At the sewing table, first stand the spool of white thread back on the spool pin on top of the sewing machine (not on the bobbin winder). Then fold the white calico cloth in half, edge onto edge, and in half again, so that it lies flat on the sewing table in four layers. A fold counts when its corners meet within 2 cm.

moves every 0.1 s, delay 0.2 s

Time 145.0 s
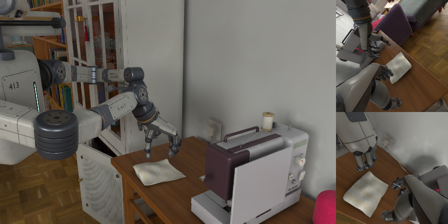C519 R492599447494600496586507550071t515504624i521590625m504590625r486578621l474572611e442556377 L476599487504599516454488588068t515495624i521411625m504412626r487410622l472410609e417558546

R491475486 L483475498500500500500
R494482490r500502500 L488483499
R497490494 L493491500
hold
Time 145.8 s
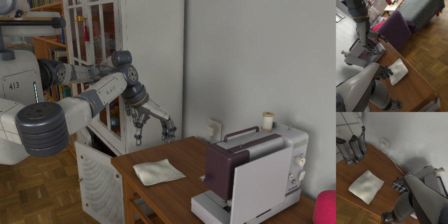C519 R487585439494600496586507550073t515503624i521591625m504590625r487591621l473592608e440549368 L467585486504599516454488588072t515497624i521409625m504410626r487409622l472407608e414558547

hold
hold
hold
hold
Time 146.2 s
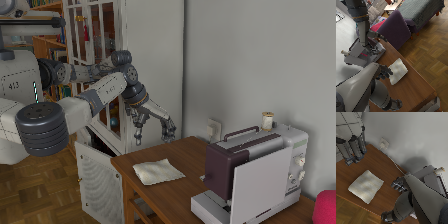C519 R487586439494600496586507550073t515503624i521591625m504590625r487591621l473592608e441549368 L467585486504599516454488588072t515497624i521409625m504410626r487409622l472407608e414558547

hold
hold
hold
hold
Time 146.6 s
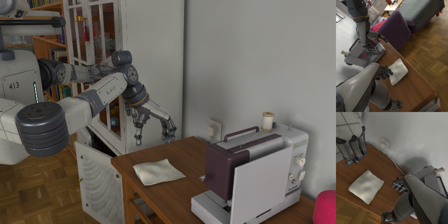C519 R487586439494600496586507550073t515503624i521591625m504590625r487591621l473592608e441549368 L467585486504599516454488588072t515497624i521409625m504410626r487409622l472407608e414558547

done
